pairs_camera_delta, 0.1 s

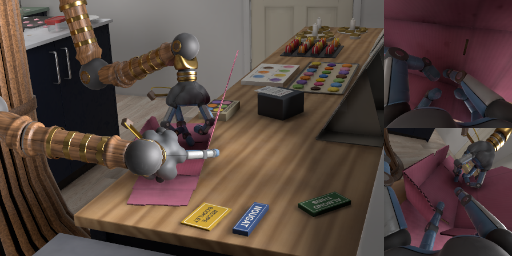R -61 68 1463, 15 2 99, 99 1 -15, 195, tips 0 -150 153, 32 6 190, 3 124 171, -32 4 190. L -5 41 1640, 5 100 6, -66 -1 75, 10, tips 0 -5 175, 35 0 132, 0 -35 132, -34 0 132. Base. Camera 1411, -5 -94 -34

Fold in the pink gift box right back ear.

R: position x=+1 y=+3 z=+1 rotation rx=-0.1 ry=-0.1 rz=-0.1 index index_x=+0 index_y=+0 index_z=+0 middle middle_x=+0 middle_y=+10 middle_z=-6 ring ring_x=+0 ring_y=+0 ring_z=+0 | L: position x=-3 y=+13 z=+5 rotation rx=+0.7 ry=-0.3 rz=+1.0 grip=+31 thumb thumb_x=+0 thumb_y=+31 thumb_z=+14 index index_x=-1 index_y=+1 index_z=+0 middle middle_x=+0 middle_y=+0 middle_z=+0 ring ring_x=+0 ring_y=+0 ring_z=+0 | base forward=+0 left=+0 turn_left=+0.0
